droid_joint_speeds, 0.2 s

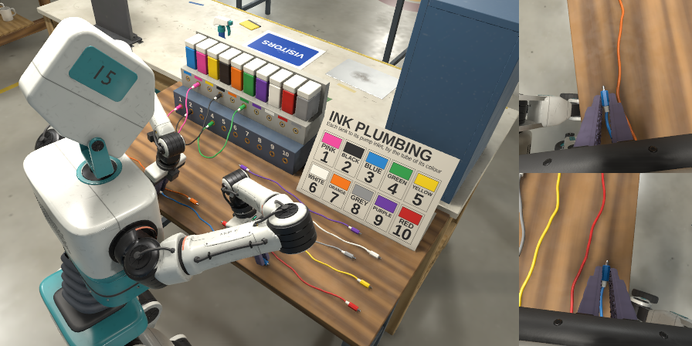R joints 116 38 -123 125 -89 86 -19, 371 -246 18, 7 -37 -93, -98 -18 0, 13. L joints 120 22 -123 128 -72 79 14, 289 178 19, -7 37 -93, 98 19 0, 13. Torso joints 331. Base. Camera -160 -796 1071, 49 54 -69, 76 -65 3

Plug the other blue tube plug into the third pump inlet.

[0.19, 0.03, 0.06, 0.02, 0.19, 0.08, -0.10, 1.00, 0.14, 0.07, 0.13, 0.00, 0.18, 0.14, -0.11, 1.00, 0.000, 0.000, 0.000, 0.00]
